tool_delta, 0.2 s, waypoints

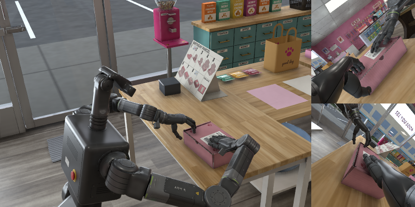R 249 944 1307, -13 95 28, -34 -31 89, 30, tips 55 104 74, 27 142 97, 4 155 101, -18 145 97, -40 123 85. L 104 903 1455, 44 90 5, -89 44 -9, 57, tips 15 -11 124, 21 -83 125, 4 -83 125, -12 -83 122, -28 -85 110. Base. Camera 1738, -2 45 89, 100 5 0

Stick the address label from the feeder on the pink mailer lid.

R491499505503497497498t500500500i500498502m500496504r501493507l500501499 L500502504498500500501t500500500i500501500m500501501r500501500l500500500 B500500500
